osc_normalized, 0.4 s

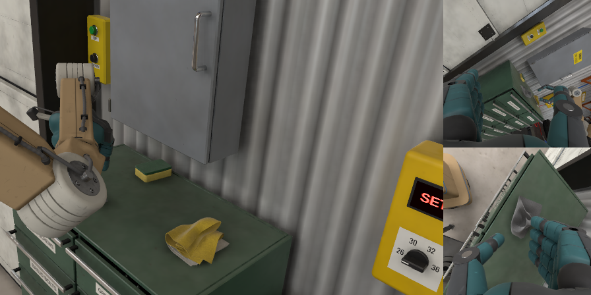R 501 -411 121, 33 7 -94, 93 -19 31, 55, tips 0 -42 181, 43 39 184, 14 39 184, -14 39 184, -43 39 184. L 647 133 99, 42 -91 -3, -44 -24 87, 156, tips 0 96 180, 43 -93 184, 14 -93 184, -14 -93 184, -43 -93 184. Camera -474 -667 634, 91 -8 -40, -4 -99 9

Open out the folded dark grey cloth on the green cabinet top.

[0.282, 0.107, -0.067, -0.095, 0.261, 0.243, 0.33, 0.000, 0.000, 0.000, 0.000, -0.007, 0.000, 0.000, -0.007, 0.000, 0.000, -0.007, 0.000, 0.000, -0.007, 0.000, 0.002, 0.002, -0.002, 0.000, 0.000, 0.001, -1.00, 0.000, 0.000, 0.000, 0.000, 0.000, 0.000, 0.000, 0.000, 0.000, 0.000, 0.000, 0.000, 0.000, 0.000, 0.000]
